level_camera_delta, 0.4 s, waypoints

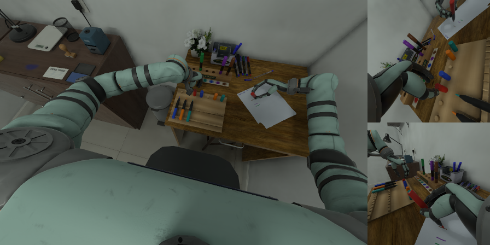R 314 495 315, -68 66 -32, -44 -2 90, 10, tips 13 28 104, 18 51 105, 4 51 106. L 40 503 370, 0 100 0, -75 0 -66, 25, tips 12 -21 105, 20 -58 106, 6 -58 106. Base. Camera 577, -3 94 35, 100 3 0

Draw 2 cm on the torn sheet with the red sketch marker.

R512507501497504501490t501511497i499494498m500496499 L500500500500500500501t500500500i500500500 B500500500
